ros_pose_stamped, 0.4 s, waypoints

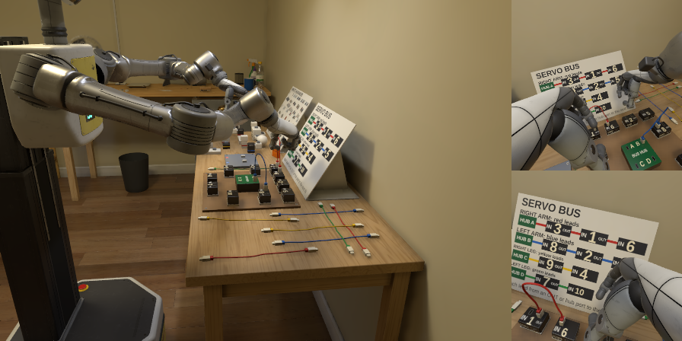R 746 30 914, 2 41 -91, 100 -7 -1, 13, tips 16 30 122, 18 72 124, 7 47 79, -11 44 70. L 596 153 1010, 0 -42 -91, -100 0 0, 16, tips 16 -28 122, 18 -74 123, 7 -47 80, -11 -43 71. Base. Camera 494 -1168 1285, 12 93 -35, 99 -12 1
right_pose: {position: {x: 0.7463, y: 0.0296, z: 0.9142}, orientation: {x: -0.715, y: -0.667, z: -0.150, w: 0.146}}
right_gripper: {position: 0.0131}
right_thumb: {thumb_x: 0.0164, thumb_y: 0.0301, thumb_z: 0.1216}
right_index: {index_x: 0.0176, index_y: 0.0718, index_z: 0.1236}
right_middle: {middle_x: 0.0072, middle_y: 0.0469, middle_z: 0.0790}
right_ring: {ring_x: -0.0106, ring_y: 0.0444, ring_z: 0.0697}
left_pose: {position: {x: 0.5960, y: 0.1532, z: 1.0097}, orientation: {x: 0.691, y: -0.691, z: 0.152, w: 0.150}}
left_gripper: {position: 0.0162}
left_thumb: {thumb_x: 0.0160, thumb_y: -0.0280, thumb_z: 0.1221}
left_index: {index_x: 0.0177, index_y: -0.0738, index_z: 0.1234}
left_middle: {middle_x: 0.0069, middle_y: -0.0471, middle_z: 0.0804}
left_ring: {ring_x: -0.0106, ring_y: -0.0431, ring_z: 0.0709}
base: {forward: 0.0000, left: 0.0000, turn_left: 0.000}

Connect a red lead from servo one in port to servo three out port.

right_pose: {position: {x: 0.7474, y: -0.0269, z: 0.9473}, orientation: {x: -0.649, y: -0.741, z: -0.134, w: 0.109}}
right_gripper: {position: 0.0134}
right_thumb: {thumb_x: 0.0168, thumb_y: 0.0299, thumb_z: 0.1217}
right_index: {index_x: 0.0177, index_y: 0.0719, index_z: 0.1231}
right_middle: {middle_x: 0.0072, middle_y: 0.0472, middle_z: 0.0792}
right_ring: {ring_x: -0.0109, ring_y: 0.0438, ring_z: 0.0709}
left_pose: {position: {x: 0.5960, y: 0.1526, z: 1.0105}, orientation: {x: 0.690, y: -0.691, z: 0.151, w: 0.152}}
left_gripper: {position: 0.0164}
left_thumb: {thumb_x: 0.0162, thumb_y: -0.0283, thumb_z: 0.1221}
left_index: {index_x: 0.0177, index_y: -0.0738, index_z: 0.1233}
left_middle: {middle_x: 0.0062, middle_y: -0.0472, middle_z: 0.0803}
base: {forward: -0.0001, left: 0.0000, turn_left: 0.000}
